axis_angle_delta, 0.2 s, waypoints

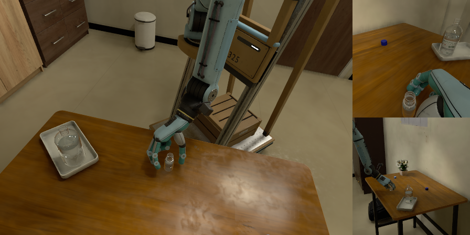R 657 358 34, 18 50 -85, 94 -34 0, 56, tips 15 10 125, 24 81 126, 6 81 125, -10 40 66, -21 39 59. Camera 880 635 576, -45 -55 -71, -83 55 10

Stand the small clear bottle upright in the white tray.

position: 0.0 0.0 0.0; gripper: 4.9; thumb: 0.0 0.3 0.0; index: 0.0 -0.5 0.0; middle: 0.0 -0.5 0.0; ring: -0.1 0.0 0.0; little: 0.1 0.0 0.0
